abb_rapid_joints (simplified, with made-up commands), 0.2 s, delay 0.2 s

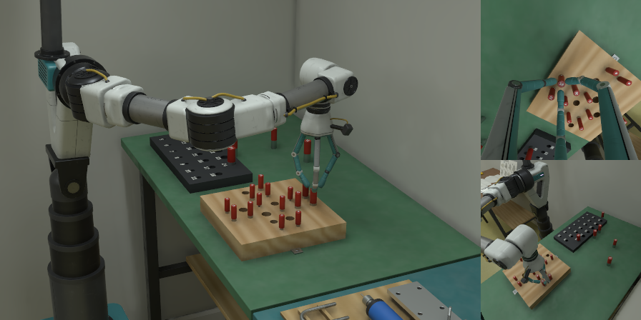R joints 101 68 -94 84 -87 94 13, 545 -418 960, -1 1 -100, -100 -5 1, 22, tips 0 -17 199, 15 9 199, -17 9 199. Torso joints 320. Base. Camera -356 -1986 1819, 37 84 -40, 91 -41 0
MoveAbsJ [101.2,67.6,-93.7,83.9,-87.4,93.9,13.4], v10, fine, tool0;
g_MoveTo 22.5;
Set_thumb [0.0,-17.0,198.7];
Set_index [14.6,8.9,199.1];
Set_middle [-16.5,9.0,199.3];
Set_torso [320.4];
Set_base [0.0,0.0,0.0];

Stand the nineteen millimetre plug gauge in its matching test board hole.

MoveAbsJ [102.6,60.9,-91.8,84.2,-86.2,97.0,20.5], v300, fine, tool0;
g_MoveTo 25.8;
Set_thumb [0.0,-18.6,198.7];
Set_index [16.6,9.9,199.1];
Set_middle [-17.5,10.0,199.3];
Set_base [0.0,0.1,0.0];
